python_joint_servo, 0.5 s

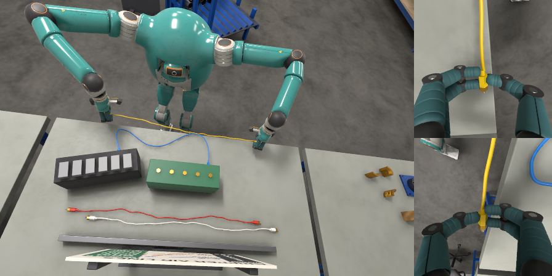R joints 121 82 -104 121 99 -70 41, 432 -247 28, 1 0 -100, 94 34 1, 7, tips 0 -13 128, 12 10 130, -12 12 130. L joints 117 114 -110 108 100 -72 11, 386 510 25, 0 1 -100, -100 5 0, 7, tips 0 13 128, 12 -11 130, -12 -12 130. Torso joints 417. Base. Camera 899 176 924, -46 7 -88, -17 97 17
right.servo_j([2.116, 1.430, -1.808, 2.118, 1.721, -1.216, 0.710])
right.gripper.move(0.007)
right.move_thumb(0.000, -0.013, 0.128)
right.move_index(0.012, 0.010, 0.130)
right.move_middle(-0.012, 0.012, 0.130)
left.servo_j([2.046, 1.987, -1.923, 1.878, 1.752, -1.263, 0.192])
left.gripper.move(0.007)
left.move_thumb(0.000, 0.013, 0.128)
left.move_index(0.012, -0.011, 0.130)
left.move_middle(-0.012, -0.012, 0.130)
torso.move(0.417)
base.move(0.000, 0.000, 0.000)

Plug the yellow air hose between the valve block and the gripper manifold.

right.servo_j([2.202, 1.558, -1.783, 2.139, 1.816, -1.329, 0.247])
right.gripper.move(0.000)
right.move_thumb(0.000, 0.004, 0.117)
right.move_index(0.012, -0.004, 0.122)
right.move_middle(-0.012, -0.003, 0.121)
left.servo_j([2.192, 2.187, -1.866, 2.221, 1.734, -1.459, 0.153])
left.gripper.move(0.000)
left.move_thumb(0.000, -0.004, 0.117)
left.move_index(0.012, 0.005, 0.121)
left.move_middle(-0.012, 0.004, 0.121)
